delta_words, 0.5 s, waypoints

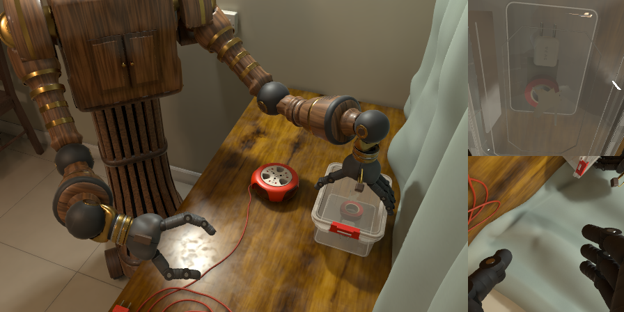R -67 659 500, 95 31 -9, 28 -67 68, 76, tips 0 -47 145, 23 46 146, 0 46 147, -23 46 147. L 321 753 745, 1 100 0, -93 1 38, 126, tips 0 96 130, 23 -95 133, 0 -96 133, -23 -96 133. Camera 852, 0 63 77, 100 0 0

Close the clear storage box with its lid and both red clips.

R right 0 open 1t500501500i500501500m500500500r500500500 L right 40 away 31 ccw 2t500487508i500506504m500506504r500505504
